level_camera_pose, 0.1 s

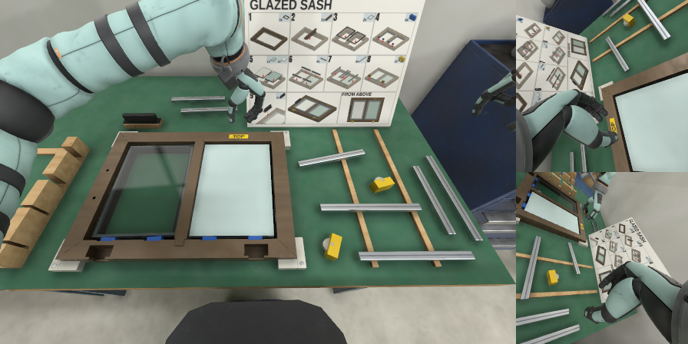R 396 231 268, 0 100 0, -72 0 69, 25, tips 13 13 104, 13 65 106, 5 37 62. L -36 307 351, -33 94 -11, -80 -34 -49, 30, tips 13 -18 105, 18 -60 105, 3 -61 105. Base. Camera 431, 0 83 56, 100 0 0
R599558317500600500428500569025t500500500i500500500m500500500 L491577338467594489420466451030t500500500i500500500m500500500 B500500500

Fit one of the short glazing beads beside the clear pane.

Ri500501500 L485577347473596489427472438030i500499500
